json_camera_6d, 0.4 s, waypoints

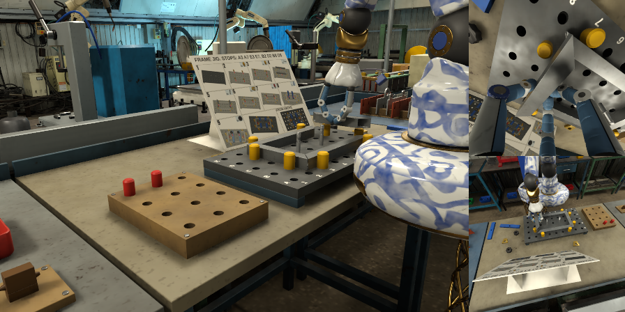R 272 -99 982, -7 92 38, -70 23 -67, 16, tips 0 -27 147, 6 8 143, -9 8 143. Base. Camera 298, -2 -96 -29
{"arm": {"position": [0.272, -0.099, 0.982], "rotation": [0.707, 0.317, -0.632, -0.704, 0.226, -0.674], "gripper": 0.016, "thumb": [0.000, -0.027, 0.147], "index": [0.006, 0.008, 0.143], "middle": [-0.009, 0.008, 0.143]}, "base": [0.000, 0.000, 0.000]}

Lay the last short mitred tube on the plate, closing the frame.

{"arm": {"position": [0.271, -0.095, 0.981], "rotation": [0.716, 0.333, -0.613, -0.693, 0.232, -0.683], "gripper": 0.002, "thumb": [0.000, 0.002, 0.132], "index": [0.005, -0.012, 0.136], "middle": [-0.009, -0.009, 0.138]}, "base": [0.000, 0.000, 0.000]}
